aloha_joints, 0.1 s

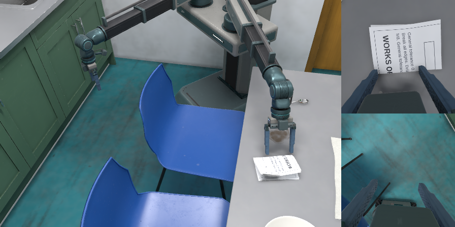R joints -15 179 210 0 -90 15, 814 32 741, 0 0 -100, 0 -100 0, 80. L joints 66 114 133 2 -64 -4, 363 857 765, 20 39 -90, 89 -46 0, 80. Torso joints 491. Camera 1038 1354 1756, -30 -64 -71, -87 49 -7
[1.153, 0.114, 0.133, 0.031, -1.110, -0.066, 1.00, -0.257, 0.179, 0.210, 0.000, -1.572, 0.258, 1.00, 0.491]

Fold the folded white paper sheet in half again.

[1.152, 0.125, 0.143, 0.024, -1.194, -0.063, 0.50, -0.257, 0.179, 0.210, 0.000, -1.572, 0.257, 1.00, 0.491]
